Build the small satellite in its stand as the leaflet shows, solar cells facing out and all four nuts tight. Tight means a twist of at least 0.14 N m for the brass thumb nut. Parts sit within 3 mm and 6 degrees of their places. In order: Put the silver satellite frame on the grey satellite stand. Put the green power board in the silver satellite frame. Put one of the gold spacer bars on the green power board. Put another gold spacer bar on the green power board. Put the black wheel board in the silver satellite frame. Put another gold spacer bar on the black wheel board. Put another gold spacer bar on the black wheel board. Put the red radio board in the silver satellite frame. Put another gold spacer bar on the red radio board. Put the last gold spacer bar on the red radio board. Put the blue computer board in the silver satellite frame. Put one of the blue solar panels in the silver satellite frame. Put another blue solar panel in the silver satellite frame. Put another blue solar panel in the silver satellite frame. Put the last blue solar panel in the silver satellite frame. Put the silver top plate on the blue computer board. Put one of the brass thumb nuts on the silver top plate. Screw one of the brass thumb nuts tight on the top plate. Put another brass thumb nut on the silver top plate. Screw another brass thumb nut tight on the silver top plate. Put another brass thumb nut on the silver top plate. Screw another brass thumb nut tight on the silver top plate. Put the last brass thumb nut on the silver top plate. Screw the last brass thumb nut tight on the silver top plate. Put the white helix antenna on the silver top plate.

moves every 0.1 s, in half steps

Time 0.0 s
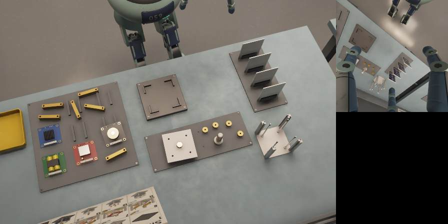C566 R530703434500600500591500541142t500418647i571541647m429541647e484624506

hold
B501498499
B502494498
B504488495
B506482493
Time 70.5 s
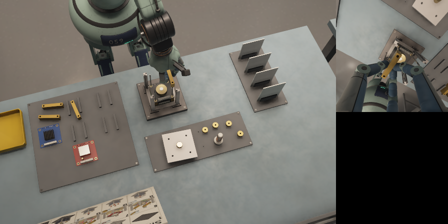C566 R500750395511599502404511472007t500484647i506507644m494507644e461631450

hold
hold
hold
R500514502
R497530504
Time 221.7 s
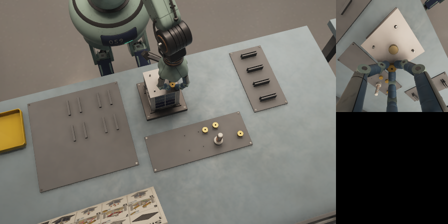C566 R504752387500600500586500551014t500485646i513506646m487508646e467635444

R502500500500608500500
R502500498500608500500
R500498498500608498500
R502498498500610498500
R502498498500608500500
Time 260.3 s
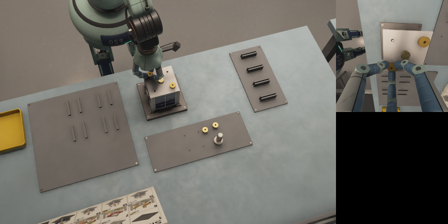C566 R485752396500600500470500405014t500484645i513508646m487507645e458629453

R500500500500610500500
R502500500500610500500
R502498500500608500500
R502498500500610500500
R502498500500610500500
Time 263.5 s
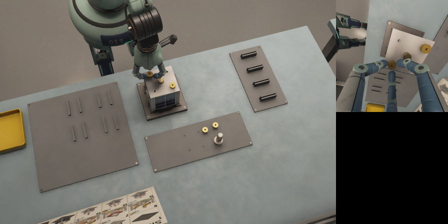C566 R485749396500600500515500401024t500480646i518510647m482510647e457629455

R500500498500388500500
R502500500500386500500
R502500500500386500500
R500500500500386500500
R498500500500386500500
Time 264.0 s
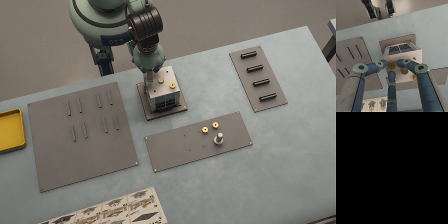C566 R486749396500600500594500467024t500480646i518510647m482510647e457629455

R498500500500388500500
R500500500500388500500
R500500500500388500500
R500500500500386500500
R500500500500386500500
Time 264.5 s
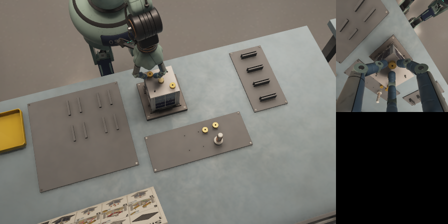C566 R485749396500600501574499567024t500480646i518510647m482510647e457629454

R500502500498388500500
R500504500498386500500
R502506500500392500500
R502508500500416500500
R500510500500444500500
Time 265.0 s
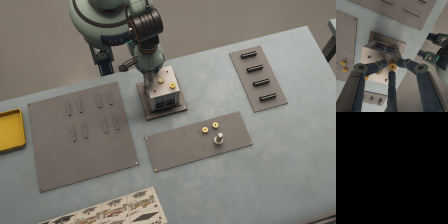C566 R486751396500600500485500599024t500480646i518510647m482510647e458629454

R500506502500472500500
hold
R500500500
hold
Rt500504501i495497500m505497500
R500500500500502500500
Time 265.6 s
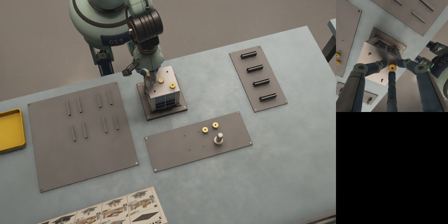C566 R486752397500600500472500596023t500481646i517510647m483510647e458629453

R500500500500504500500t500505500i495497500
R500500498500506500500t500502499i497498499m503499499
R500500498500510500500t500506497i492496496m508496496
R500500498500520500500t500509495i486492492m513492492
R500498498500532500500t500511495i484491491m515491491
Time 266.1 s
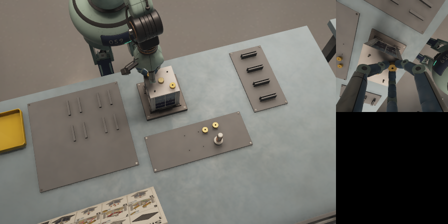C566 R486752396500600500482500598015t500485646i514508647m487508646e458629453

R500498500500564500500t500510495i485492491
R500500500500594500500
R500500500500606500500i484493491
R500500500500610500500m513491492
R500500500500610500500
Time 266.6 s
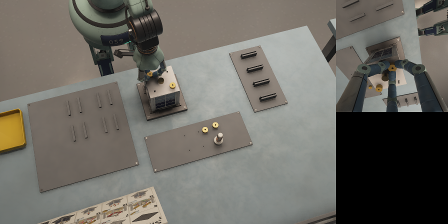C566 R486752396500600500561500579014t500486646i514507646m488508646e458629453

R500500500500608500500
R500500500500608500500
R500500500502610500500
R500500500502610500500
R502500500500610500500
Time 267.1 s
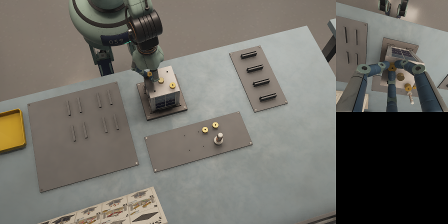C566 R485752396500600501599500487014t500485646i513507646m487507646e458629453

R502500500500608500500
R500500500500608500500
R500500498500610500500
R502500498500610500500
R502500498500610500500
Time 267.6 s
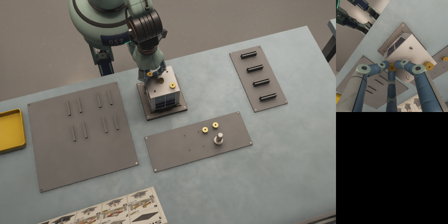C566 R485752397500600500540500408014t500485646i513507646m487506646e458629453

R500500498500610500500
R500498498500610500500i485494492m514494492
R500498498500608500500
R500500498500610500500
R500500498500608500500
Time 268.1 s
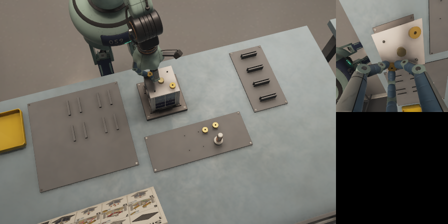C566 R485752397500600501441500419014t500485646i513507646m487507646e458629453

R500498498500608500500
R500498498500608500500
R500500498500610500500
R498500498500608500500
R498500498500608500500
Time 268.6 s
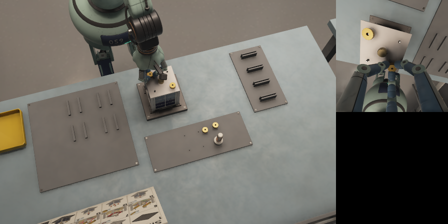C566 R486752397501600501400501509014t500485646i513507646m487507646e458629453

R500500498500608502500
R500500500500602502500
R500500500500590500500
R500500500500556500500
hold
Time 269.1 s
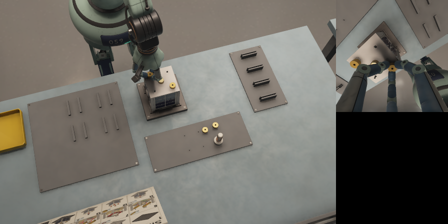C566 R486752396500600500440500580014t500486646i513508646m487508646e458629453

R500500500500502500500
hold
Rt500507497i489495494m512494494
R500500500500498500500t500502499i496498498m504498498
R498498500500494500500t500499500i501501500m499501500
R498496500500484500500t500497500i502501500m497502500
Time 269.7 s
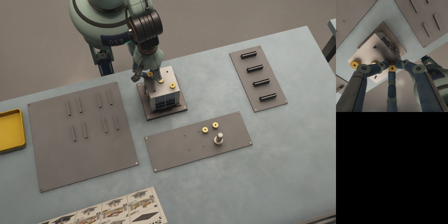C566 R486752396500600500440500580016t500484646i514508646m486508646e458629453

R498494500500468500500t500497500i503502500
R500492500500434500500i502501500
R500492500500402500500
R500494500500388500500i501501500m499500500
R500496500500388500500t500499500i501501500m499501500
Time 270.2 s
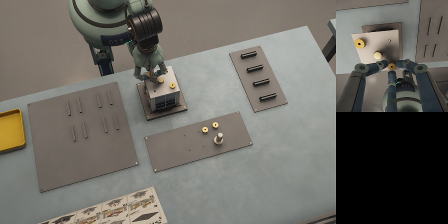C566 R485750396500600500402500522021t500482646i516510646m483509646e457629454

R500498500500388500500t500498500i502501500
R500500500500388500500
R500500500500388500500i501500500
R500500500500386498500m499500500
R500498500500386498500
